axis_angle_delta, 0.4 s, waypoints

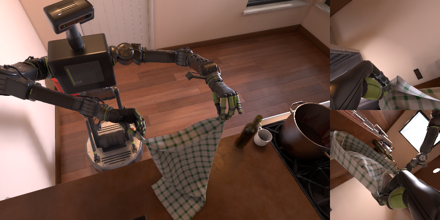R 557 184 1268, 93 36 0, -35 90 -24, 0, tips 14 38 125, 21 49 125, 4 48 126, -13 47 122, -27 48 109. L 593 500 1311, 79 -14 -60, -62 -14 -77, 0, tips 15 -36 125, 22 -51 126, 3 -52 126, -12 -47 122, -27 -90 109. Camera 929 140 1946, -55 20 -81, 30 95 3

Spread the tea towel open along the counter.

right position: 0.1 0.3 6.3; rotation: -0.74 -0.66 -0.13 13.3; thumb: 0.1 0.9 -0.3; index: 0.0 -0.3 -0.1; middle: 0.0 -0.3 -0.1; ring: 0.0 0.0 0.0; little: 0.0 0.0 0.0
left position: -1.1 2.8 5.0; rotation: -0.62 -0.47 0.63 7.5; thumb: 0.1 -1.6 -0.5; index: -0.1 0.9 -0.4; middle: 0.1 0.4 -0.2; ring: 0.0 -0.1 0.0; little: 0.0 0.0 0.0
